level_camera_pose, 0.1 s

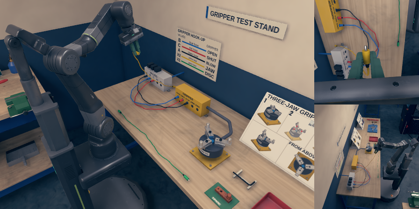R -115 462 1110, 21 97 15, -78 26 -57, 13. Base. Camera 1764, -1 59 81, 100 2 0
R471615528521597515422526443013 B500500500

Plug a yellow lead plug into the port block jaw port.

R470615528521597516422526443000
